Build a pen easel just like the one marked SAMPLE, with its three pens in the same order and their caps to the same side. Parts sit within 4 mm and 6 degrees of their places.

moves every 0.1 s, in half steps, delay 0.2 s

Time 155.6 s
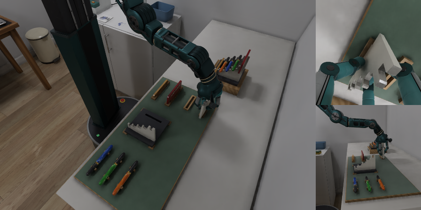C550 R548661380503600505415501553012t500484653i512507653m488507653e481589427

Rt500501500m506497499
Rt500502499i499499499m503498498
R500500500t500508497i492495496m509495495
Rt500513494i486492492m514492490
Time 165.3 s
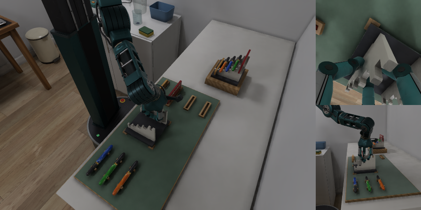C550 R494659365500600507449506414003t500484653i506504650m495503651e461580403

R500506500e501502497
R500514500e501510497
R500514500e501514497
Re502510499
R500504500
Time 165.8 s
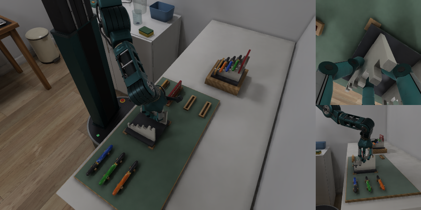C550 R493661365500600507449506414003t500484653i506504650m495503651e462580402

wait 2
R500502500
Rt500512494i490494494m512493492
Rt500504498i497498498m504498497
R501502502t500499500i501500500m499500500
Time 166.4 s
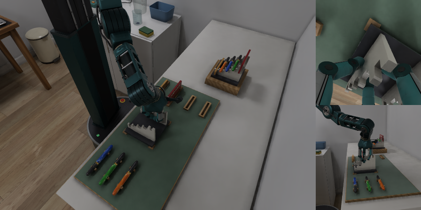C550 R494661365500600507449506414003t500484653i506503650m494503651e461582402

Rt500499500i501501500
Rt500499500i502501500m499501500
Rt500498500i502501500m498501500
Rt500495500i506503501m494504500
Rt500489499i513507501m484509500
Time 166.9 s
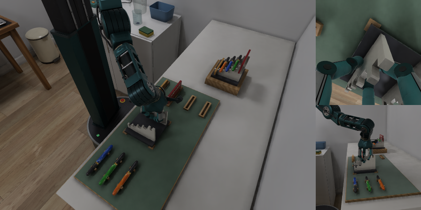C550 R494661365500600507449506414007t500482653i508505650m493504652e461582403

Rt500492500i512507502
Rt500497500i509505502m490506501
Rt500501500i505503501m496502501
hold
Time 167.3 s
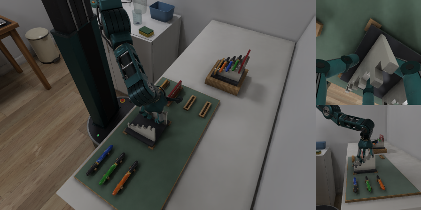C550 R494661365500600507449506414031t500472653i518510651m481511652e461582403

hold
hold
hold
R500494500
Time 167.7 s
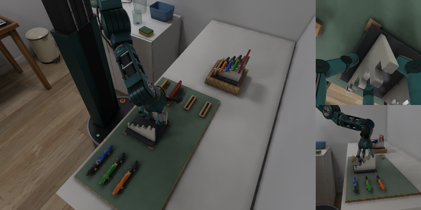C550 R494661365500600507449506414037t500473653i523513652m477513652e461582403

R500482500e501480497
R500466500e502458495
R502454499e503446496
R501456502e502454499
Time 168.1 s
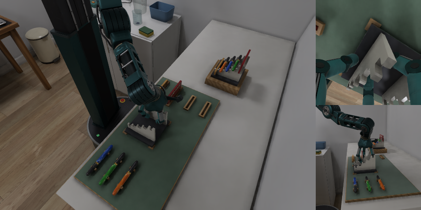C550 R494659365500600507449506414037t500473653i523513652m477513652e461581403

R501464502e502462499
R498480501e500480500
Re500494500
R500500500
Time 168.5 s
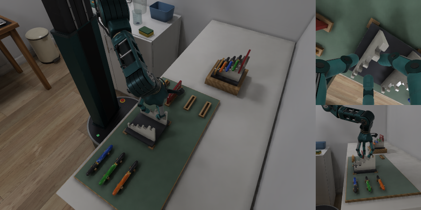C550 R494650365500600507449506414037t500473653i523513652m477513652e462571403

hold
hold
R500488500500502500500
R500476500501508502500
R499470503501516502500
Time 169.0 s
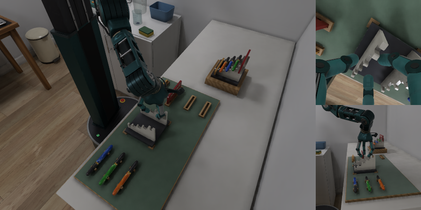C550 R494650365500600507449506414037t500473653i523513652m477513652e462571403

R500468504501522502500
R499474512498528501500
R499482516496532502500
R495488522496534502500
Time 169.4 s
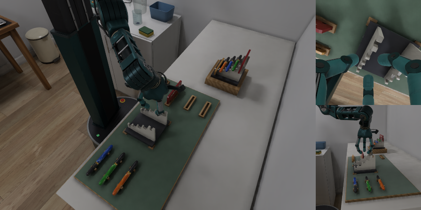C550 R494644365499600508439506421037t500473653i523513652m477513652e459576407

R496490524498534501500
R495494527498534501500
R498498528498534501500
R497500530498534501500
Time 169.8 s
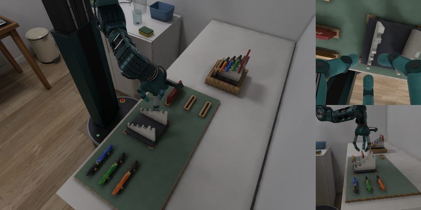C550 R493641370500600506421503438037t500473653i523513652m477513652e455585416

R498500534498534501500
R499502536496534502500
R500504538496534502500
R502506541498534501500
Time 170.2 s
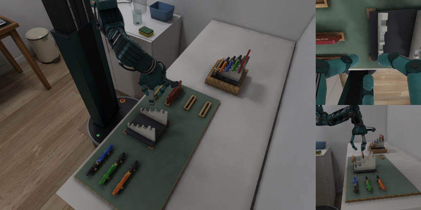C550 R492641376500600504409502460037t500473653i523513652m477513652e452592426

R503506543498534501500
R504508542498534501500
R505508544498534501500
R504510547498534501500
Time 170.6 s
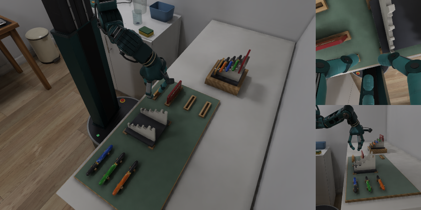C550 R493642385500600502401500483037t500473653i523513652m477513652e448597438

R505510548497534499500
R505514548497534499500
R507516548498534501500
R510516549498536501500
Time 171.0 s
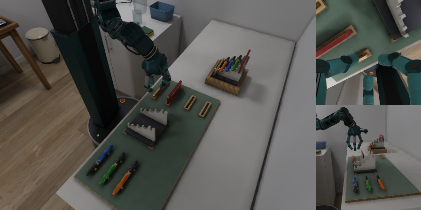C550 R494644394501600500400500508037t500473653i523513652m477513652e444601450

R511518548500536500500
R512522545500534500500
R515526542500532500500
R513532533499526498500
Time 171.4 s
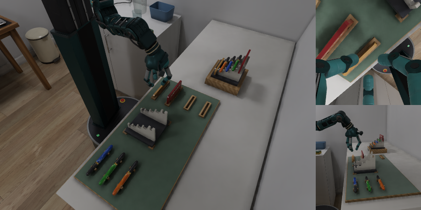C550 R496648404500600500406500533037t500473653i523513652m477513652e439602460

R511536524499520498500
R506532517500514500500
R505524511500510500500
R503514505
